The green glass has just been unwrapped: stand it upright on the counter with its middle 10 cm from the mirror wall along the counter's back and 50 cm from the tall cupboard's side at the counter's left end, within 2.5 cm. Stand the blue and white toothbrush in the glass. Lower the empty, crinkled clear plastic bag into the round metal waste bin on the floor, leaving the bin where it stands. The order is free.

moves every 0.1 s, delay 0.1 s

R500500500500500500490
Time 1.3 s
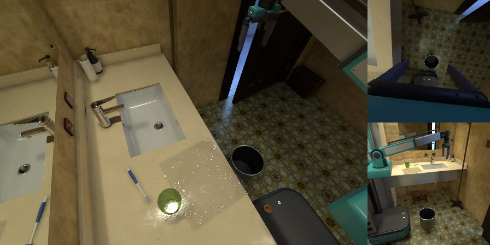C554 R581613446500600500592500538128e592549424

R495502492501498501500
R488506480503495503500
R480510467504492504500
R476512459504490504500
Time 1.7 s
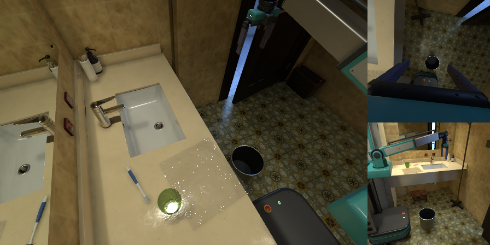C554 R577615439497600503590502544118e591551415

R473513454503489504500
R473513451502489503500
R473513450501489503500
R472513452501489503500
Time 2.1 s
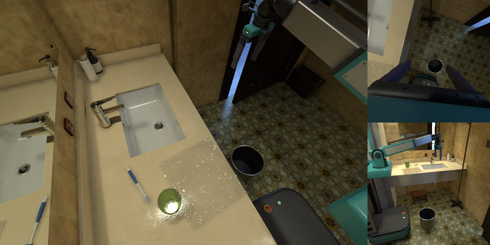C554 R566621418491599506581504558118e586556394

R472513453500489503500
R473513452500489502500
R474513451501489502500
R475513451501489503500
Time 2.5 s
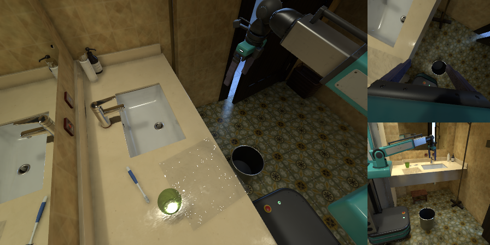C554 R554626398487599506570505571118e579562375

R474512452501489503500
R473512453500489503500
R472513453501489503500
R473513452501489504500
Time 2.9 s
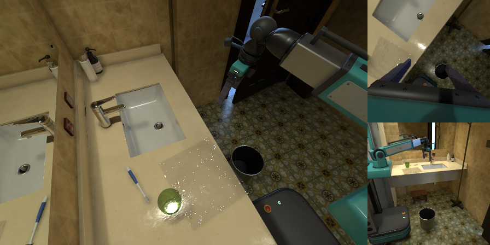C554 R543632377482598506558506581118e574567357

R474513452501489504500
R473513451501489504500
R472514451501489503500
R474513451501489503500
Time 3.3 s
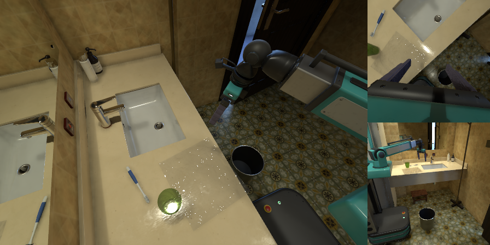C554 R532638357477597505544506590118e569573340

R475513451501488504500
R475513451502488504500
R474512452502489504500
R473511452501489504500
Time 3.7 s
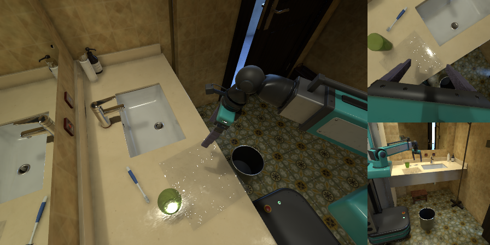C554 R521643336471596503528505596118e563578323

R473512453501489504500
R473513453501489504500
R473514452501489503500
R473514451501489503500
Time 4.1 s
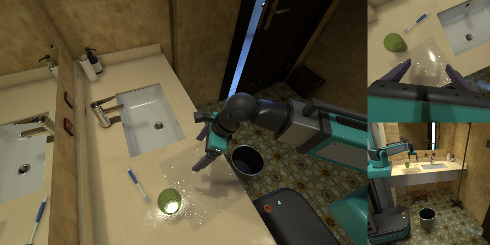C554 R509649316466594500512504599118e557584308

R474514452502489504500
R475513453502489504500
R477511457501490503500
R479509463500491503500
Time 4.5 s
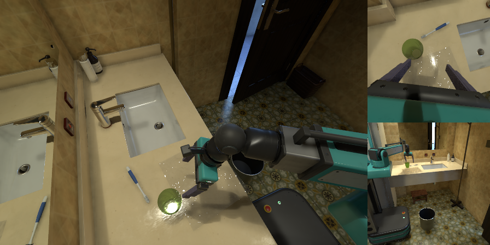C554 R499654296462593498496501600118e550589293

R482508469500492503500
R486507473501494502500
R491505481501496501500
R496502491500498501500
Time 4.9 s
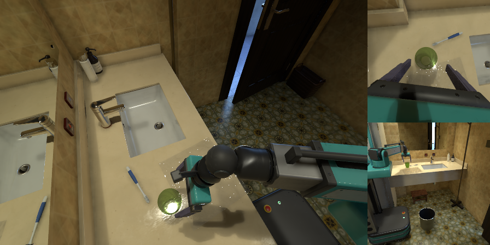C554 R493657284460592496487499599118e546592285

hold
hold
hold
R497509499
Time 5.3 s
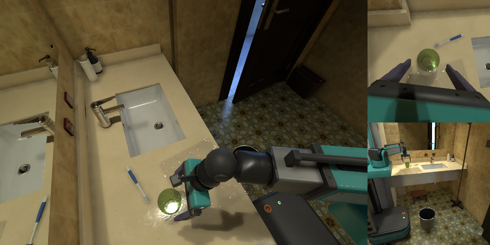C554 R493657284460591495487500599118e546593285

R493518498
R490525497
R488527497
R489525497
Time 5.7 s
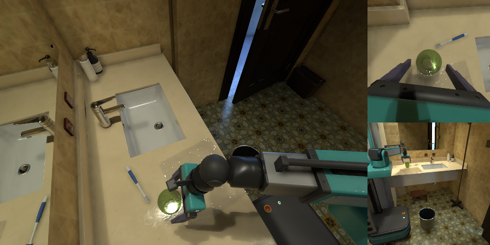C554 R489667283460591495487500599118e542601284

R490522498
R493517498
R495513498
R497507499
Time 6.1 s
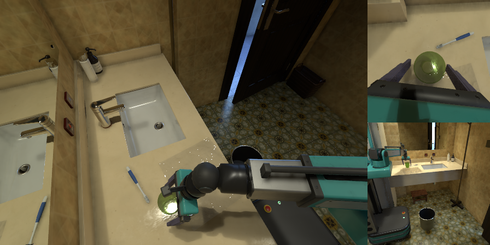C554 R485675282460591495487500599118e538607283

hold
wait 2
R500499500500500500460
R500500500500500500460
R500500500500500500460
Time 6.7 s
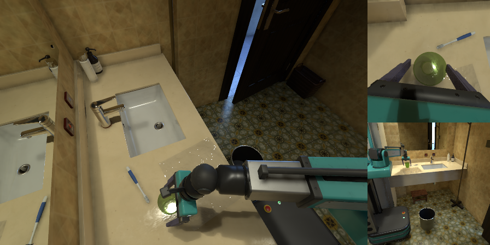C554 R485675282460591495487500599118e538608283

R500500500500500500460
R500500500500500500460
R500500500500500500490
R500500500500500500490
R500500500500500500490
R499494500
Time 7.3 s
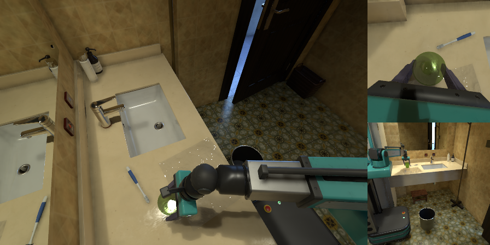C554 R485675282460591495487500599084e538608283

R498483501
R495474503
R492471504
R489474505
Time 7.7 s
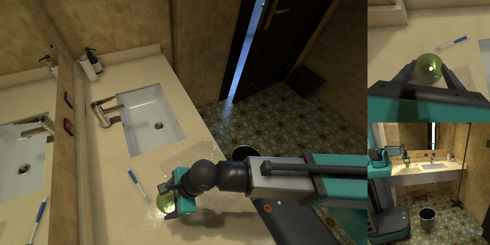C554 R483666283460591495486500599086e536600284

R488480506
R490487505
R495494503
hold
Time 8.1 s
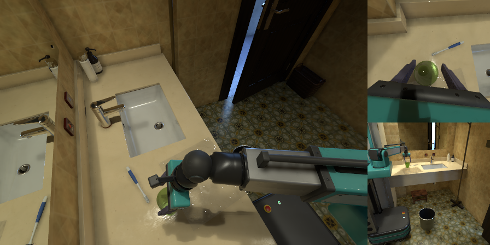C554 R479660284460591495487500599086e532595286

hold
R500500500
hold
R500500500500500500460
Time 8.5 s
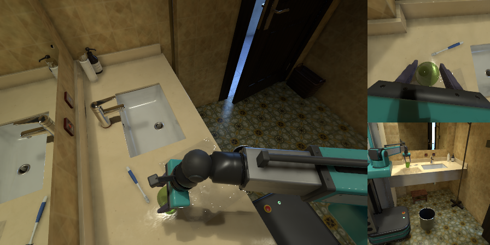C554 R479660284460591495487500599074e532595286

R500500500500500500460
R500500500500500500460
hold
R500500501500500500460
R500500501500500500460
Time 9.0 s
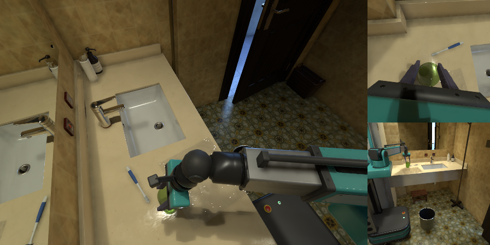C554 R479660284460591495487500599038e532595286

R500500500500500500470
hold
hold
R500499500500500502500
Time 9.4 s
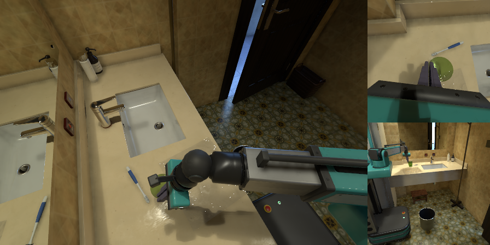C554 R479660284460591495487500599005e532595286

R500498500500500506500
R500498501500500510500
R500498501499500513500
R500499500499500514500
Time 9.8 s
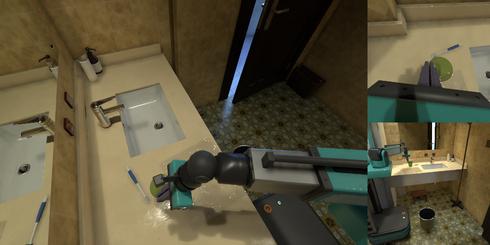C554 R479660284450587494487499599004e540598286

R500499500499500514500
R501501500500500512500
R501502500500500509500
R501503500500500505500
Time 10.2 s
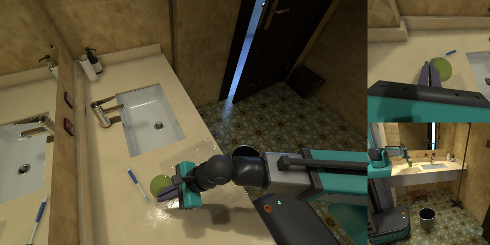C554 R479660284435576493487498599004e550605286

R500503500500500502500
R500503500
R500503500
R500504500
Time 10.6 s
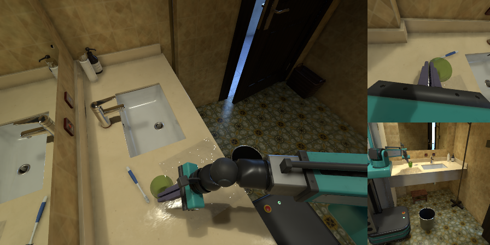C554 R479662284433574493487498599004e551607287

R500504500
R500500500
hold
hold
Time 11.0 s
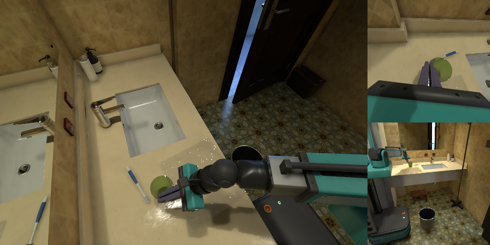C554 R479662284433574493487498599004e551607286

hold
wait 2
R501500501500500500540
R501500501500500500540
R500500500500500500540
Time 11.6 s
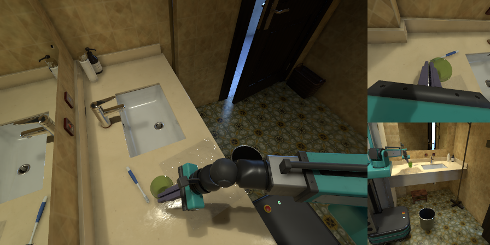C554 R479662284433574493487498599004e551607287

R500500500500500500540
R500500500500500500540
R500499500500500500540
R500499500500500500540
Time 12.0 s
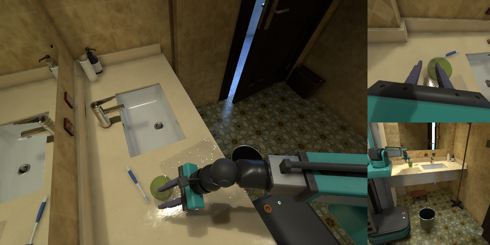C554 R479662284433574493487498599044e551607287

R500500500500500500540
R500500500500500500540
R500500500500500500540
R500500500500500500526
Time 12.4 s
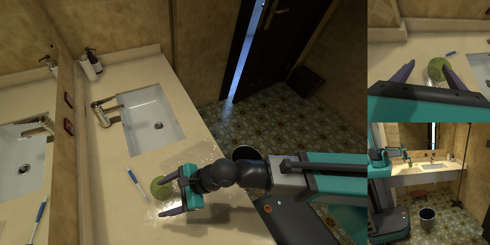C554 R479662284433574493487498599113e551607286

hold
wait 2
R500499500
R500492501
R500485502500500499500
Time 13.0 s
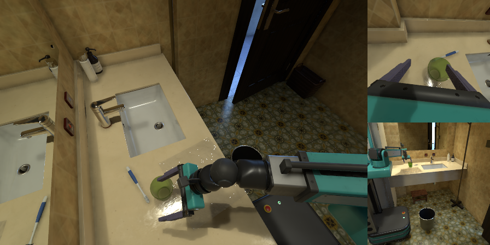C554 R479661284433574493487498599119e551606287

R503486507501500494500
R507492513501500489500
R508497516500500487500
R509500516500501486500
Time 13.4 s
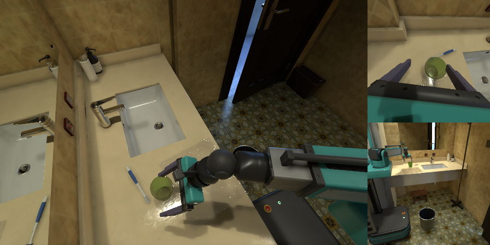C554 R482657289443582493486499599119e547598290

R508501514501501487500
R507502512501500489500
R506501510501500492500
R504500508501500494500
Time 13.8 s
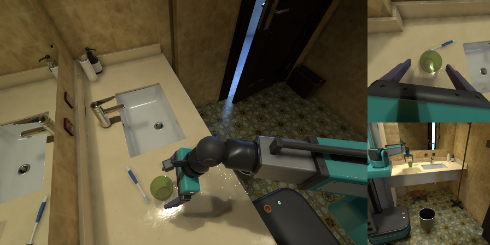C554 R485657294456590495487500599119e540593294

R502500504500500496500
hold
hold
hold
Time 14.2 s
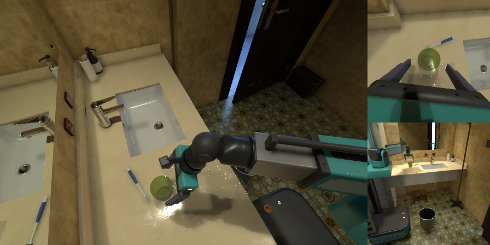C554 R485657295459591495487500599119e538593295

R496509500
R492519499
R488525498
R487526498
R489524498
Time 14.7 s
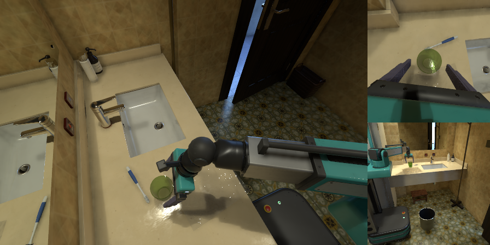C554 R481665294459591495487500599119e534601294

R491521498
R492517499
R494513500
R497507500
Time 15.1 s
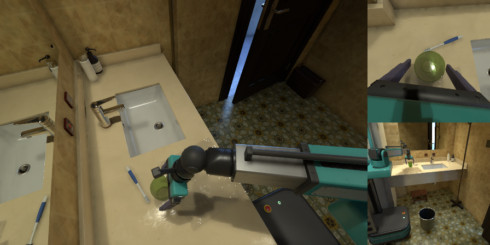C554 R478674294459591495487500599119e530607294

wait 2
R500500500
hold
R500500500500500500460
R500499500500500500460
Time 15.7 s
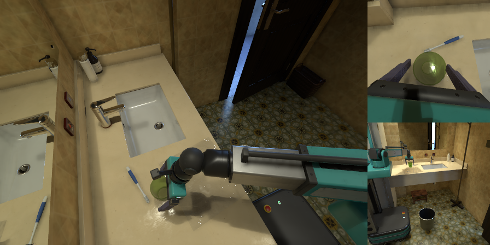C554 R477675294459591495487500599119e530608294

R500500500500500500460
R500500500
R500500500500500500460
R500500500500500500460
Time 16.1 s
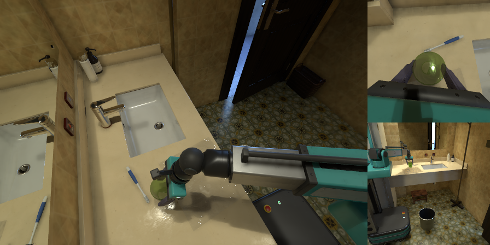C554 R477675294459591495487500599084e530608294

R500500500500500500490
R500500500500500500490
R499494500500500500490
R498484500
R495474500
R491470502
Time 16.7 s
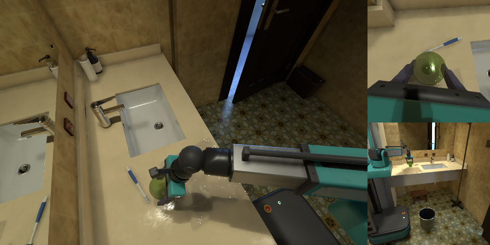C554 R476669294459591495487500599084e529603294

R487472504
R486478504
R489485503
hold
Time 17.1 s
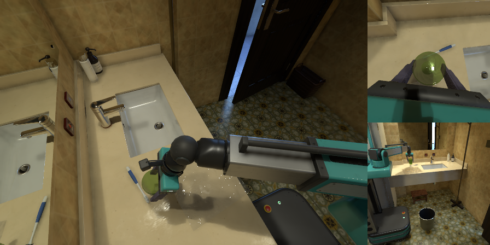C554 R471660295460591495487500599084e524595295

R499497501
hold
hold
R488500503
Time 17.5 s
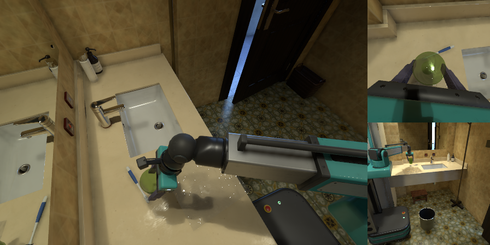C554 R471659295459591495487500599084e524594295

R475501506
R464502510
R458502512
R454501512
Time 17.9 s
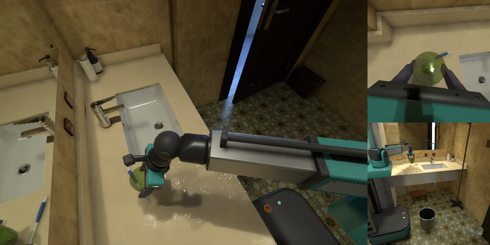C554 R457660299460591495487500599084e510595299

R452502512
R450502512
R450502511
R453505510
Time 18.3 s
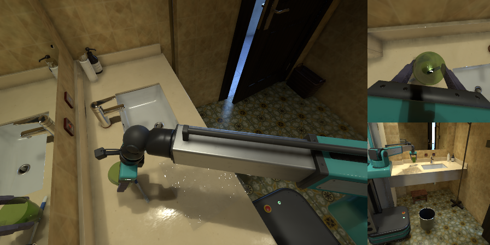C554 R436662303460591494487500599084e489596303

R459510509
R470517507
R481522504
R490521502
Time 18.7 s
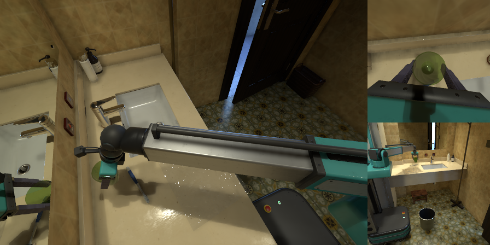C554 R422669306460591495487500599084e475603306

R496518500
R499513500
R500510500
R500505500
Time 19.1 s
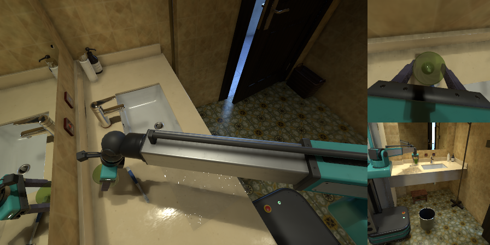C554 R421675306459591495487500599084e474608306

hold
hold
R501501500500500500524
hold
hold
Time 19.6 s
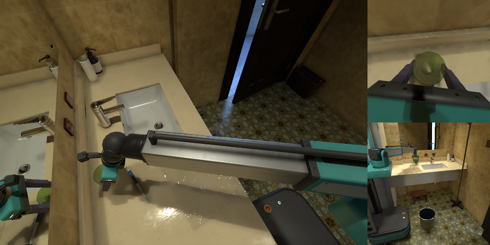C554 R421675306459591495487500599084e474609306

R500501500
hold
hold
R503493500
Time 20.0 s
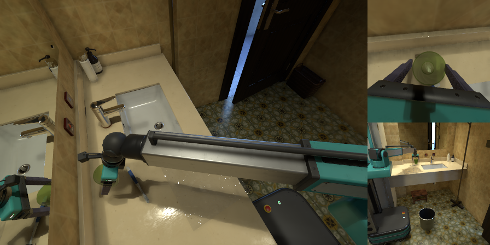C554 R421675306459591495487500599108e474609306

R507481500
R514468501
R520459501500502500500
R523465500500506500500
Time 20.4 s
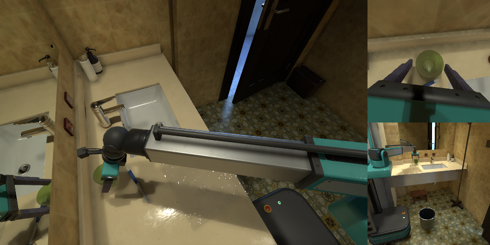C554 R427664307459591495488500599108e480598306

R522483498501513501500
R519499495501518501500
R517508494501519502500
R516510495501519502500
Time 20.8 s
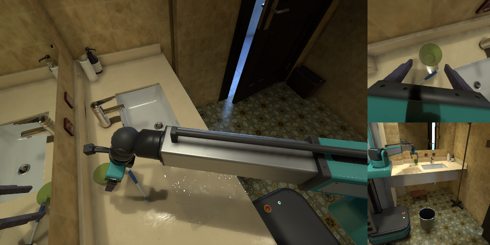C554 R435661305457590506511499599108e490596298

R517510495501519502500
R516510495501520502500
R516511494500520502500
R517511494500519502500
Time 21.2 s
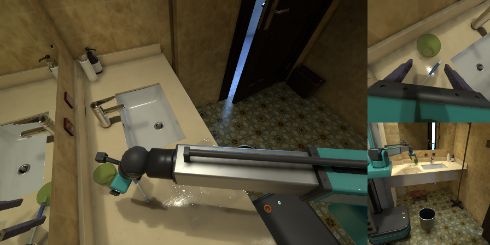C554 R442665303458589519539499592108e496601288

R518510495501519501500
R518510495501519501500
R517510495501519502500
R515510496501517502500
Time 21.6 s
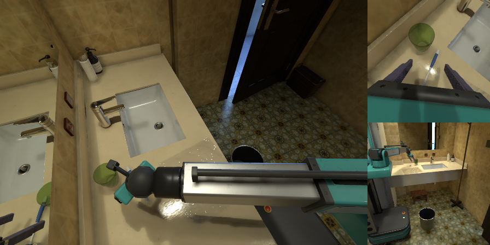C554 R449669301463587531563499578108e501605278

R513508497500515501500
R511507497500512501500
R509505498501510501500
R507503499501507500500
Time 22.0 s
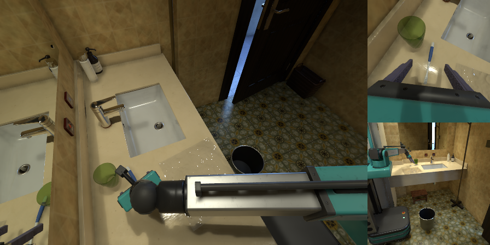C554 R454672299467586538576500565108e502609273

hold
hold
hold
R500505500499500500460
R499510500499500500460
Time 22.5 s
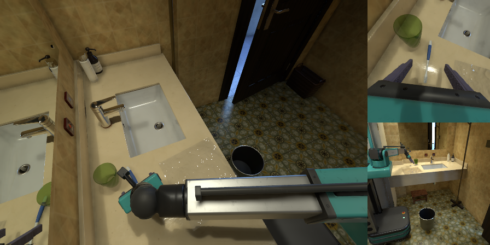C554 R455673299469587539578500563108e502609272

R499512500500500500460
R499511500500500500460
R499510499500500500460
R499511499500500500460
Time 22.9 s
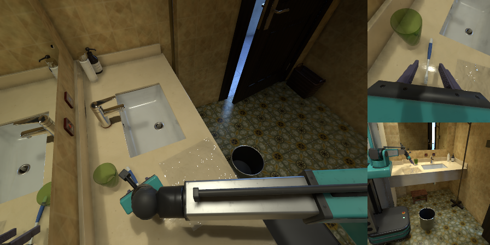C554 R455678299469587539578500562068e501614272

R500512499
R500512500
R499511500
R499510500
